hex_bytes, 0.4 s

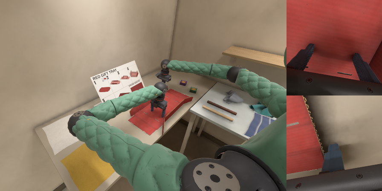R 201 657 1080, 0 100 0, -76 0 65, 0. L 126 686 757, 0 100 0, 76 0 -65, 85. Base. Camera 701, 2 58 82, 100 -3 0

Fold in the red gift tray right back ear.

86D5907FE800800800FF78078077FD8008008003A6800800803
